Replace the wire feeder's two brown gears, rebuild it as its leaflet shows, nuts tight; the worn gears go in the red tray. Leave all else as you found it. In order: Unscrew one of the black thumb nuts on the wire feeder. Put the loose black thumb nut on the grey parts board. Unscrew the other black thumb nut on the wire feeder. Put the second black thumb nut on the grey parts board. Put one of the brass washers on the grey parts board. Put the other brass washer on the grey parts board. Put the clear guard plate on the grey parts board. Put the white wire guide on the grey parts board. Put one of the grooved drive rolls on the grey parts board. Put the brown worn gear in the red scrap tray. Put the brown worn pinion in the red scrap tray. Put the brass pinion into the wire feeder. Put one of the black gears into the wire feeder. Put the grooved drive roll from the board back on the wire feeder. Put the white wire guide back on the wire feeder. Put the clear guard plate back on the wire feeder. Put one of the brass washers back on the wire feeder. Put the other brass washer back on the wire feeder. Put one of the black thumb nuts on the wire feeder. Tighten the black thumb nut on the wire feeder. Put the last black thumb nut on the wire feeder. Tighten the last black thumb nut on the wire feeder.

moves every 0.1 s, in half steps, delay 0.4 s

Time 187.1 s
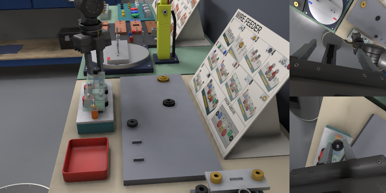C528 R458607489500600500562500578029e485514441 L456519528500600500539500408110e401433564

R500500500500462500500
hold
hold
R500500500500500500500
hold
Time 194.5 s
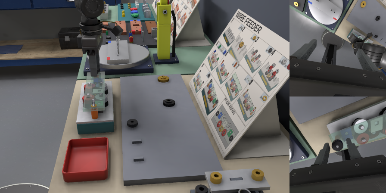C528 R458607489500600500495500400046e484522438 L456519528500600500539500408110e401432564

hold
hold
R500500500500500500497
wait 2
R500500500500500500497
hold
R500500500500500500497
hold
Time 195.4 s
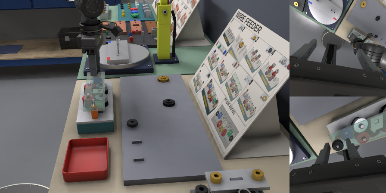C528 R458607489500600500495500400043e484522438 L456519528500600500539500408110e401432564

R500500500500500500497
hold
R498500501500500500497
hold
R500498500500500500497
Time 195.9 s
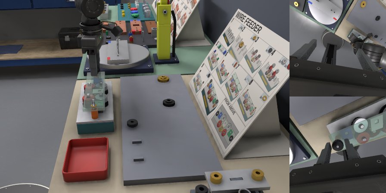C528 R458607489500600500495500400034e484522438 L456519528500600500539500408110e401432564

hold
R500498500500500500497
hold
hold
hold
